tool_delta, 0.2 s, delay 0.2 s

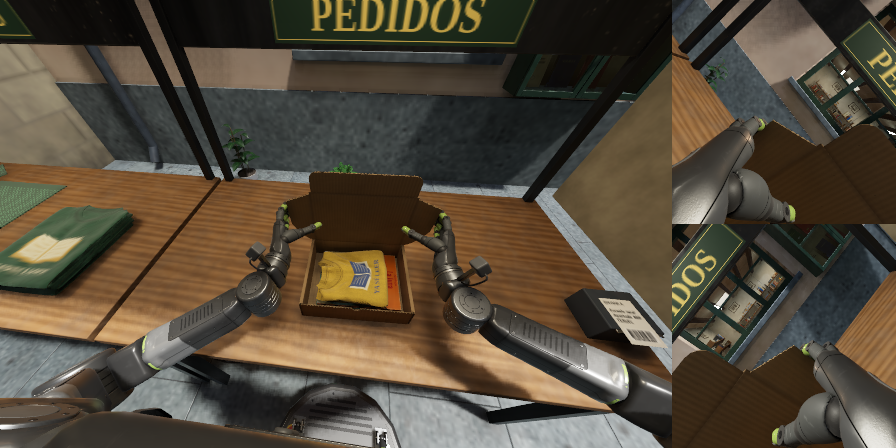R 195 408 394, -67 0 75, 75 0 67, 88, tips 5 27 127, 21 130 107, 4 130 108, -12 130 105, -30 125 84. L -64 408 415, 79 0 62, 62 0 -79, 90, tips 4 -26 126, 21 -132 105, 4 -130 108, -12 -132 104, -31 -125 84. Base. Camera 1463, 0 72 70, 100 0 0

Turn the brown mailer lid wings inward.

R501506499498500500496t499500500i500490506m500500500r501498501l500500499 L500493499502500500495t500499500i501509506m500500500r500503502l499500500 B500500500
